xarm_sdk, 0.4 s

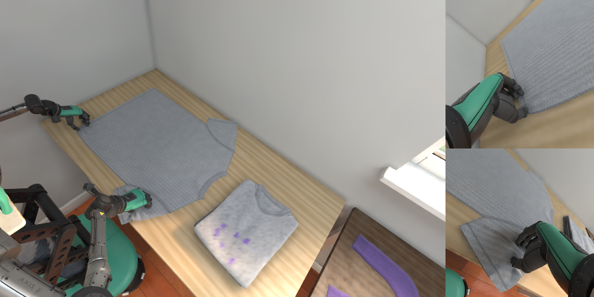R 321 -216 16, 1 -1 -100, 100 1 1, 31, tips 15 21 124, 21 67 125, 4 68 125, -12 67 122, -28 69 109. L 394 302 16, 1 -2 -100, -100 -1 -1, 28, tips 15 -24 124, 21 -67 125, 4 -67 125, -12 -66 122, -28 -67 109. Base. Camera 208 -628 887, 52 32 -79, 64 -76 11
right.set_servo_cartesian([320.6, -215.7, 15.7, 179.7, 0.3, 90.5])
right.set_gripper_position(277)
right.move_thumb(14.8, 21.3, 124.2)
right.move_index(20.7, 67.4, 125.1)
right.move_middle(4.0, 67.6, 125.0)
right.move_ring(-12.4, 67.3, 121.8)
right.move_little(-27.8, 68.7, 109.2)
left.set_servo_cartesian([393.6, 301.9, 15.7, -179.7, -1.1, -89.6])
left.set_gripper_position(249)
left.move_thumb(14.7, -24.0, 124.4)
left.move_index(20.9, -67.0, 125.4)
left.move_middle(4.0, -67.2, 124.6)
left.move_ring(-12.4, -66.2, 121.7)
left.move_little(-27.9, -67.2, 109.1)
base.move(0.0, 0.0, 0.0)

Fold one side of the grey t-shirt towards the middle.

right.set_servo_cartesian([327.6, -216.1, 13.5, 179.7, 0.4, 90.5])
right.set_gripper_position(167)
right.move_thumb(14.8, 27.3, 124.3)
right.move_index(20.7, 60.8, 125.1)
right.move_middle(4.0, 61.8, 125.0)
right.move_ring(-12.4, 59.2, 121.8)
right.move_little(-27.9, 60.6, 109.2)
left.set_servo_cartesian([399.0, 301.7, 10.6, -180.2, -1.1, -89.6])
left.set_gripper_position(129)
left.move_thumb(14.8, -31.7, 124.5)
left.move_index(21.0, -59.3, 125.5)
left.move_middle(4.1, -60.4, 125.0)
left.move_ring(-12.4, -58.1, 121.7)
left.move_little(-27.9, -59.1, 109.1)
base.move(0.1, 0.0, 0.0)
